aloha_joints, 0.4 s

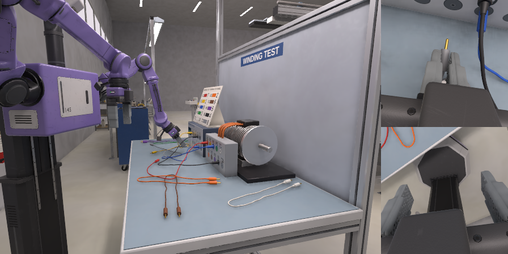R joints 151 25 50 126 -25 -71 88, 350 -77 259, 0 0 -100, 0 -100 0, 94. L joints 135 29 -20 118 -16 34 -14, 476 476 57, 59 25 -77, 39 -92 0, 11. Torso joints 769. Base. Camera 708 -796 351, -14 98 -14, 99 14 -1
[2.363, 0.514, -0.348, 2.065, -0.284, 0.586, -0.252, 0.12, 2.641, 0.442, 0.864, 2.205, -0.430, -1.242, 1.528, 1.00, 0.769, 0.000, 0.000, 0.000]

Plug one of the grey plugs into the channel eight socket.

[2.316, 0.515, -0.310, 1.938, -0.242, 0.483, -0.221, 0.00, 2.642, 0.441, 0.864, 2.205, -0.429, -1.243, 1.529, 1.00, 0.769, 0.000, 0.000, 0.000]
